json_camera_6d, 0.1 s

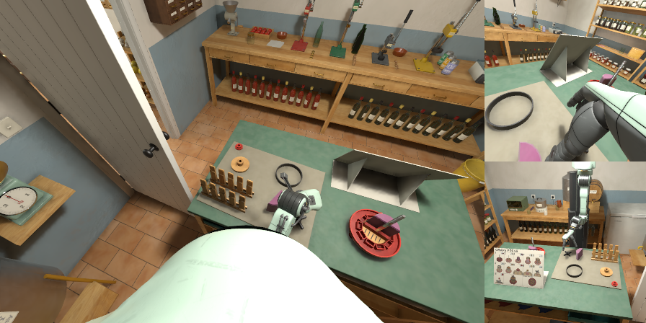R 250 163 824, -10 28 95, 99 -9 13, 77, tips 19 -9 149, 19 121 150, 8 53 90, -13 48 80. Base. Camera 895, 0 -60 -80
{"arm": {"position": [0.250, 0.163, 0.824], "rotation": [-0.125, -0.955, 0.269, 0.987, -0.093, 0.128], "gripper": 0.077, "thumb": [0.019, -0.009, 0.149], "index": [0.019, 0.121, 0.150], "middle": [0.008, 0.053, 0.090], "ring": [-0.013, 0.048, 0.080]}, "base": [0.000, 0.000, 0.000]}

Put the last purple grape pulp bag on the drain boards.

{"arm": {"position": [0.218, 0.155, 0.827], "rotation": [-0.348, -0.913, 0.212, 0.922, -0.292, 0.256], "gripper": 0.077, "thumb": [0.019, -0.009, 0.148], "index": [0.019, 0.122, 0.149], "middle": [0.008, 0.053, 0.090], "ring": [-0.013, 0.048, 0.080]}, "base": [0.000, 0.000, 0.000]}
